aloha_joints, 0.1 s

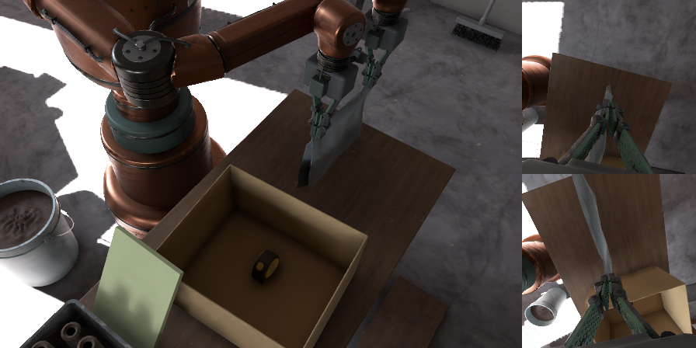R joints 88 32 -69 85 85 -97 -18, 661 -37 271, 0 -9 -100, 100 -2 0, 2. L joints 74 52 -60 96 83 -93 -34, 663 214 244, 1 0 -100, 100 -2 1, 3. Torso joints 321. Camera 978 -691 1052, -35 48 -80, 80 60 1
[1.299, 0.916, -1.053, 1.674, 1.445, -1.632, -0.593, 0.02, 1.542, 0.555, -1.199, 1.482, 1.477, -1.698, -0.323, 0.02, 0.321]

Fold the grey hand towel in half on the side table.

[1.275, 0.899, -1.069, 1.666, 1.416, -1.606, -0.592, 0.04, 1.511, 0.553, -1.210, 1.479, 1.457, -1.671, -0.332, 0.00, 0.321]
